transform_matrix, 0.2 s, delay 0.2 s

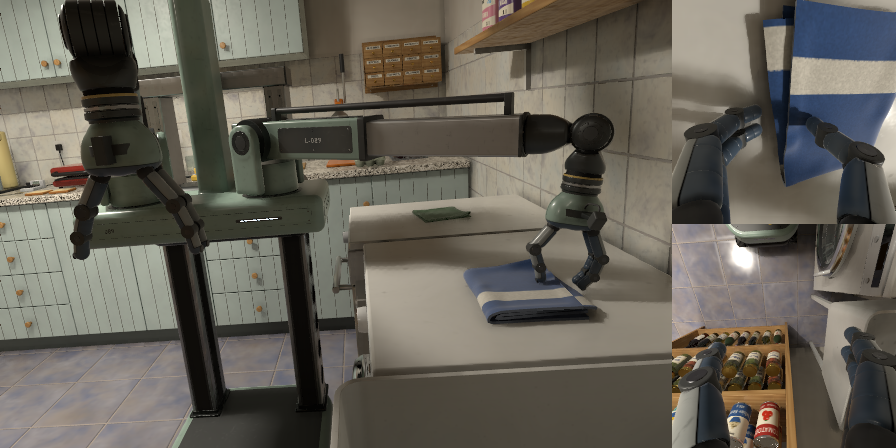R 640 113 1056, 0 0 -100, 0 100 0, 126, tips 0 -75 146, 12 74 147, -12 74 147. L 410 724 880, 1 -18 -98, -6 -98 18, 49, tips 0 34 146, 12 -32 147, -12 -32 147. Camera 1172 389 1194, -97 -6 -24, -4 100 -9
right matrix: -1.000 0.000 0.000 0.640 0.000 1.000 -0.002 0.113 0.000 -0.002 -1.000 1.056; gripper: 0.126; thumb: 0.000 -0.075 0.146; index: 0.012 0.074 0.147; middle: -0.012 0.074 0.147
left matrix: 0.998 -0.056 0.009 0.410 -0.053 -0.983 -0.176 0.724 0.018 0.175 -0.984 0.880; gripper: 0.049; thumb: 0.000 0.034 0.146; index: 0.012 -0.032 0.147; middle: -0.012 -0.032 0.147

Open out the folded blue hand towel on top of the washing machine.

right matrix: -1.000 0.000 0.000 0.640 0.000 1.000 -0.001 0.113 0.000 -0.001 -1.000 1.056
left matrix: 0.999 -0.054 0.001 0.409 -0.053 -0.982 -0.179 0.721 0.011 0.179 -0.984 0.876; gripper: 0.043; thumb: 0.000 0.029 0.146; index: 0.012 -0.027 0.147; middle: -0.012 -0.028 0.147
